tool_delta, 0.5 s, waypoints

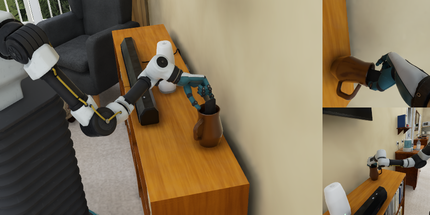R 109 813 1273, 47 68 -57, 77 0 64, 39, tips 15 10 125, 15 84 126, 7 43 74, -10 41 66, -21 39 60. Camera 983, -4 54 84, 100 7 0

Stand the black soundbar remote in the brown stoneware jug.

R457501415500500500507t500495500i500504500m500500500r500500500l500500500
